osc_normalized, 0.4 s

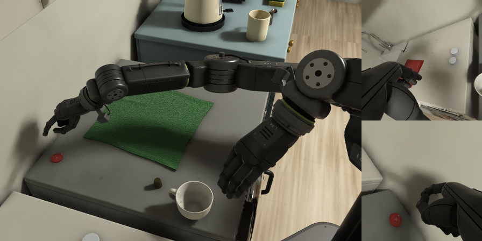R 718 -496 939, 22 -9 -97, 90 -37 24, 0, tips 28 65 80, 24 92 102, 4 34 54, -8 31 49, -18 32 46. L 470 -65 1119, 0 0 -100, -100 0 0, 81, tips 13 10 103, 18 -89 104, 3 -90 105, -11 -90 102, -24 -88 86. Camera 733 207 1586, -32 -65 -69, -89 45 0

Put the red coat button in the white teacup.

[-0.040, 0.011, -0.397, 0.000, 0.000, 0.000, 1.00, 0.000, 0.000, 0.000, 0.000, 0.000, 0.000, 0.000, 0.000, 0.000, 0.000, 0.000, 0.000, 0.000, 0.000, 0.000, 0.000, 0.000, 0.000, 0.000, 0.000, 0.000, -1.00, 0.000, 0.000, 0.000, 0.000, 0.000, 0.000, 0.000, 0.000, 0.000, 0.000, 0.000, 0.000, 0.000, 0.000, 0.000]
